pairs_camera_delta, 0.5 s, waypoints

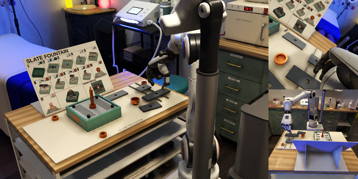R 123 -19 1556, 5 94 33, -64 -22 73, 39, tips 21 24 170, 21 107 167, 9 62 105, -14 57 94, -30 55 85. Base. Camera 740, -5 -90 -43

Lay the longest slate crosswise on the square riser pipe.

position x=-8 y=+23 z=+21 rotation rx=+1.1 ry=-0.9 rz=+4.9 grip=-2 thumb thumb_x=+0 thumb_y=+2 thumb_z=-5 index index_x=+0 index_y=+0 index_z=+0 middle middle_x=+0 middle_y=+1 middle_z=-1 ring ring_x=+0 ring_y=+0 ring_z=+0 little little_x=+1 little_y=+0 little_z=+0
